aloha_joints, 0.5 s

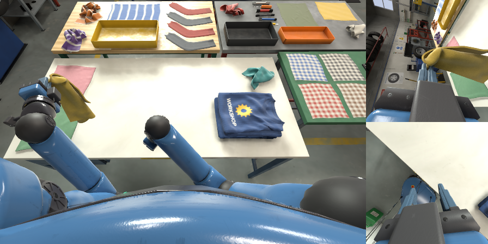R joints -51 9 114 -1 -109 -4, 358 118 997, 18 18 -97, 81 -59 4, 56. L joints 37 -1 146 11 -69 -96, 470 459 1242, 87 43 -24, -22 -11 -97, 4. Torso joints 759. Base. Head 0 62. Camera 95 0 1666, 47 0 -88, 0 -100 0
[0.642, -0.017, 2.543, 0.185, -1.212, -1.679, 0.04, -0.887, 0.154, 1.997, -0.023, -1.896, -0.072, 0.60, 0.759, 0.000, 0.000, 0.000, 0.000, 1.078]

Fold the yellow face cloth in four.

[0.398, 0.009, 2.510, 0.099, -1.196, -1.629, 0.00, -0.763, -0.053, 2.196, -0.040, -1.700, -0.028, 0.64, 0.759, 0.000, 0.000, 0.000, 0.000, 1.078]
